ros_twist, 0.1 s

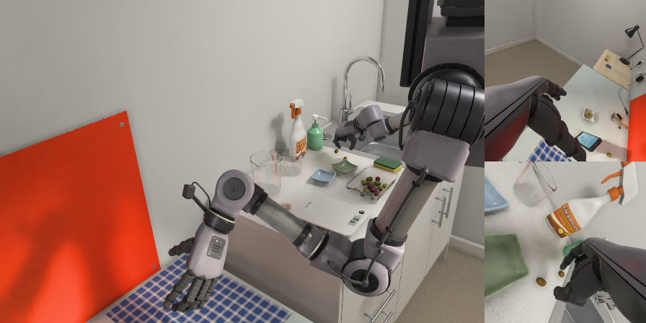R 333 -676 67, 0 -39 -92, 98 -18 8, 20, tips 15 22 124, 23 70 126, 5 43 75, -11 40 66, -27 37 60. L 504 411 267, 72 10 -69, 43 -84 32, 96, tips 15 12 123, 26 -105 124, 5 -106 125, -16 -106 122, -40 -102 103. Base. Camera 99 924 851, 36 -81 -47, -93 -37 -7

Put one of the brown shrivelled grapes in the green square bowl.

right_twist: {linear: {x: -0.002, y: 0.000, z: -0.011}, angular: {x: 0.00, y: 0.00, z: 0.00}}
right_gripper: {position: 0.020}
right_thumb: {thumb_x: 0.000, thumb_y: 0.000, thumb_z: 0.000}
right_index: {index_x: 0.000, index_y: 0.000, index_z: 0.000}
right_middle: {middle_x: 0.000, middle_y: 0.000, middle_z: 0.000}
right_ring: {ring_x: 0.000, ring_y: 0.000, ring_z: 0.000}
right_little: {little_x: 0.000, little_y: 0.000, little_z: 0.000}
left_twist: {linear: {x: 0.000, y: 0.000, z: 0.000}, angular: {x: 0.00, y: 0.00, z: 0.00}}
left_gripper: {position: 0.096}
left_thumb: {thumb_x: 0.000, thumb_y: 0.000, thumb_z: 0.000}
left_index: {index_x: 0.000, index_y: 0.000, index_z: 0.000}
left_middle: {middle_x: 0.000, middle_y: 0.000, middle_z: 0.000}
left_ring: {ring_x: 0.000, ring_y: 0.000, ring_z: 0.000}
left_little: {little_x: 0.000, little_y: 0.000, little_z: 0.000}
cmd_vel: {linear: {x: 0.000, y: 0.000}, angular: {z: 0.00}}
